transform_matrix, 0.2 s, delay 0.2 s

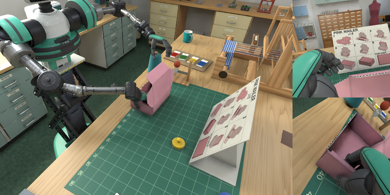R 541 41 910, -1 0 -100, -11 99 0, 3, tips 16 50 122, 21 68 125, 4 67 125, -12 65 121, -28 88 110. L 531 275 1117, 44 -49 -75, -89 -20 -40, 62, tips 15 -8 125, 21 -85 126, 4 -85 125, -12 -86 122, -28 -88 110. Base. Camera 963 -591 1615, -39 66 -64, 85 53 3
right matrix: -0.994 -0.111 -0.006 0.541 -0.111 0.994 0.003 0.041 0.005 0.004 -1.000 0.910; gripper: 0.003; thumb: 0.016 0.050 0.122; index: 0.021 0.068 0.125; middle: 0.004 0.067 0.125; ring: -0.012 0.065 0.121; little: -0.028 0.088 0.110
left matrix: -0.049 -0.894 0.445 0.531 -0.846 -0.200 -0.495 0.275 0.531 -0.401 -0.747 1.117; gripper: 0.062; thumb: 0.015 -0.008 0.125; index: 0.021 -0.085 0.126; middle: 0.004 -0.085 0.125; ring: -0.012 -0.086 0.122; little: -0.028 -0.088 0.110
base: 0.000 0.000 0.000

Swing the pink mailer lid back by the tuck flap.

right matrix: -0.994 -0.110 -0.005 0.541 -0.110 0.994 0.001 0.041 0.005 0.002 -1.000 0.910; gripper: 0.000; thumb: 0.021 0.086 0.097; index: 0.020 0.045 0.117; middle: 0.004 0.061 0.124; ring: -0.012 0.057 0.118
left matrix: 0.005 -0.957 0.291 0.566 -0.724 -0.204 -0.659 0.319 0.690 -0.207 -0.694 1.107; index: 0.021 -0.086 0.125; ring: -0.012 -0.085 0.122
